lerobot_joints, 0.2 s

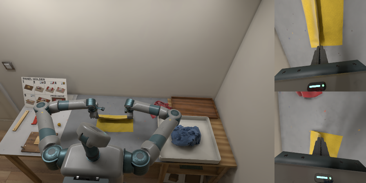R joints 81 36 -86 114 -111 89 -16, 605 -145 78, 25 0 -97, -97 -6 -25, 3. L joints 85 37 -90 117 -110 87 -7, 590 149 79, 25 1 -97, -97 -4 -25, 3. Torso joints 660. Base. Camera -354 -232 1349, 71 2 -70, 5 -100 2
{"right_j1.pos": 81.3, "right_j2.pos": 36.4, "right_j3.pos": -85.9, "right_j4.pos": 114.3, "right_j5.pos": -111.3, "right_j6.pos": 88.5, "right_j7.pos": -15.8, "right_grip.pos": 2, "left_j1.pos": 84.5, "left_j2.pos": 37.4, "left_j3.pos": -90.2, "left_j4.pos": 117.2, "left_j5.pos": -110.3, "left_j6.pos": 86.6, "left_j7.pos": -7.1, "left_grip.pos": 2, "t1.pos": 660.4, "forward.pos": 0.0, "left.pos": 0.0, "turn_left.pos": 0.0}

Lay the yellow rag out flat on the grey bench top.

{"right_j1.pos": 78.4, "right_j2.pos": 37.9, "right_j3.pos": -87.5, "right_j4.pos": 119.7, "right_j5.pos": -115.3, "right_j6.pos": 88.2, "right_j7.pos": -11.6, "right_grip.pos": 4, "left_j1.pos": 81.6, "left_j2.pos": 38.0, "left_j3.pos": -91.8, "left_j4.pos": 122.4, "left_j5.pos": -114.2, "left_j6.pos": 86.8, "left_j7.pos": -2.1, "left_grip.pos": 3, "t1.pos": 660.4, "forward.pos": 0.0, "left.pos": 0.0, "turn_left.pos": 0.0}
